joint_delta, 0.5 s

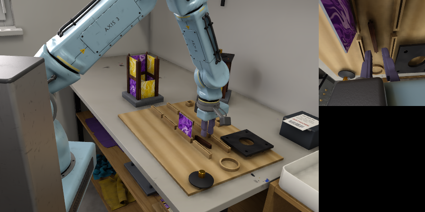R joints 69 43 9 109 -21 33 -98, 282 -437 61, 0 -1 -100, 61 -79 1, 19. Torso joints 593. Base. Camera -494 -298 504, 91 1 -42, 3 -100 3

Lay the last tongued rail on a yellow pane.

R494521493501503474516500 B500500500
